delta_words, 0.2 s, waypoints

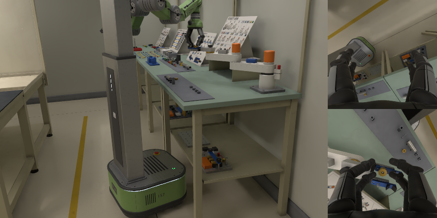R 188 169 1865, -4 100 -7, -88 0 47, 31, tips 18 -24 147, 18 23 146, -18 24 147, -18 -24 147. L -391 204 2209, 0 100 0, 27 0 96, 126, tips 18 74 147, 18 -74 147, -18 -74 147, -18 74 147. Base. Camera 1196, -1 30 95, 100 4 0

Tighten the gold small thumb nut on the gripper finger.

R right 9 near 2 ccw 30 open 1t500500500i500500500m500500500r500500500 L right 0 tipaway 0 B500500500
